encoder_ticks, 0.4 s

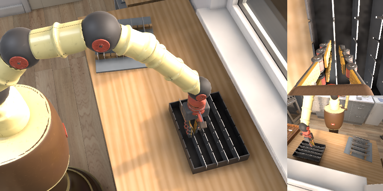R joints 17 43 26 71 -1 40 -100, 680 -201 56, -1 -1 -100, 99 -12 -1, 16. Torso joints 355. Base. Camera 274 -799 1284, 19 55 -81, 93 -37 -3
2243,2542,2343,2853,2042,2501,911,16,355,0,0,2048

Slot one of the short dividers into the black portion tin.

2242,2525,2341,2863,2042,2509,912,16,355,0,0,2048
